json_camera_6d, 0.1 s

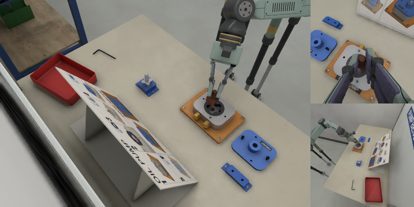R 186 -39 809, -21 94 27, -94 -27 20, 13. Base. Camera 766, -1 -57 -82
{"arm": {"position": [0.186, -0.039, 0.809], "rotation": [-0.260, 0.215, -0.941, -0.941, -0.273, 0.198], "gripper": 0.013}, "base": [0.000, 0.000, 0.000]}

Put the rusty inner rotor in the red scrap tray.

{"arm": {"position": [0.139, -0.058, 0.805], "rotation": [-0.310, 0.208, -0.928, -0.918, -0.320, 0.235], "gripper": 0.000}, "base": [0.000, 0.000, 0.000]}
